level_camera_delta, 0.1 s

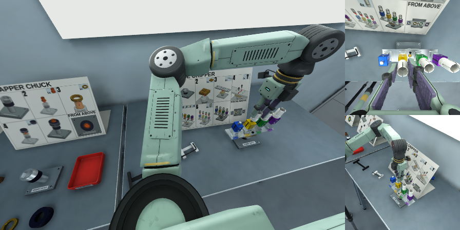R 346 338 318, 0 100 0, 97 0 23, 25. Base. Head -12 48. Camera 542, 0 74 67, 100 0 0

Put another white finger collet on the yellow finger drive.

R500505500500501500475 B500500500 E500500
